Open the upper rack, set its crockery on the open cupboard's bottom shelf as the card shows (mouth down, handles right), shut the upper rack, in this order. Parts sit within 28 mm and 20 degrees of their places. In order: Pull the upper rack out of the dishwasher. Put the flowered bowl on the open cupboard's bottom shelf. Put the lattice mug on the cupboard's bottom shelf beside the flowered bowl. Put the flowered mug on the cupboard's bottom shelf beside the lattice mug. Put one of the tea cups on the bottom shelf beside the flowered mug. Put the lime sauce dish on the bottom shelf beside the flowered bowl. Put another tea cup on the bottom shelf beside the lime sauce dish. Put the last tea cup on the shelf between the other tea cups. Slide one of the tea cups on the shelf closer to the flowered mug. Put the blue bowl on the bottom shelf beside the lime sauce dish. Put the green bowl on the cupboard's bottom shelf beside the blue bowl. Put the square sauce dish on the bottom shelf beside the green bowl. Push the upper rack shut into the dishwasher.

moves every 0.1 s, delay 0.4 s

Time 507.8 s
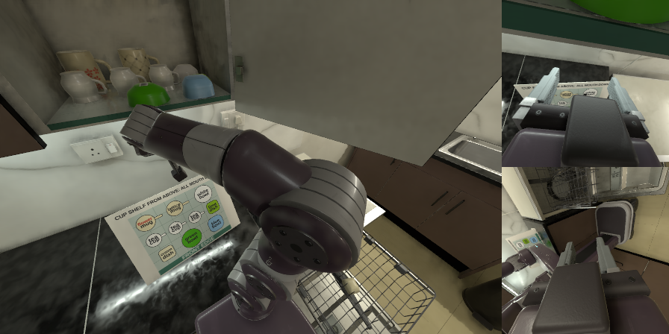C541 R626656183467572561535570437042e604567169 L439570352466561571590499544094e518539271 E560540

hold
hold
hold
hold
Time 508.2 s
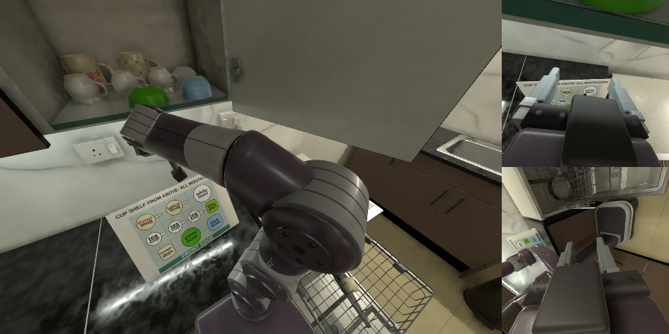C540 R625658185467571562534571438042e601568173 L438568353465560572590500544094e515539275 E560540

L501502501499501500496
L509513505496503498500
L519525509492506497495
L530535511488510496500
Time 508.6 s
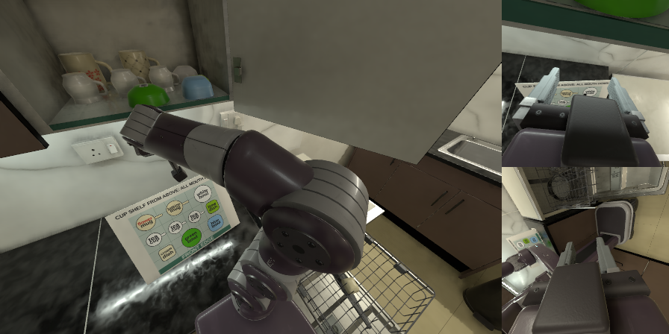C541 R625658184467571562534570438042e601568172 L439569353465560572590500544094e516539274 E560540

L539542511486513495500
L544543510485514495500
L547542509485515495500
L549541507485516496500
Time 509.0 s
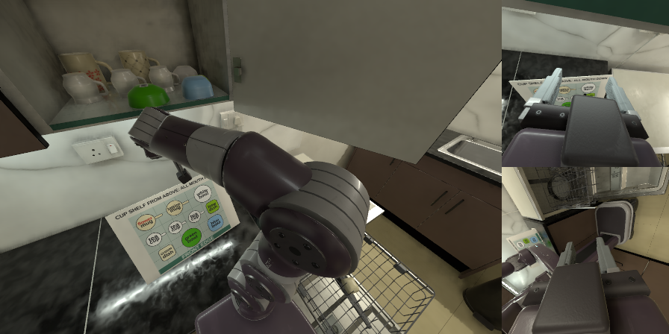C541 R625658184467571562534570438042e602568172 L443575354470565570592500539085e515539273 E560540

L550539504485516497500
L552536501486516499500
L553534498488516500500
L553533495488516500500
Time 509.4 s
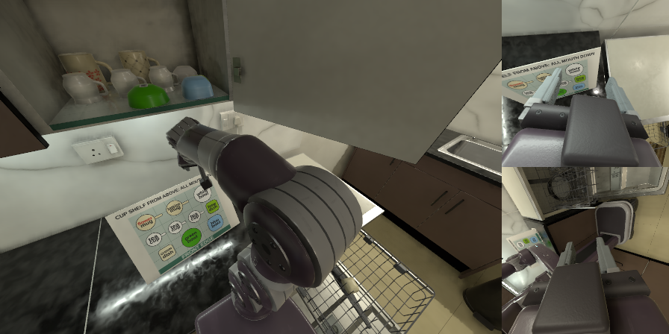C541 R625658184467571562534570438042e601568172 L462594359488581557598501520085e511539272 E560540

L553531492489516501500
L553530489490517502500
L553529486491517503500
L552527483492517503500
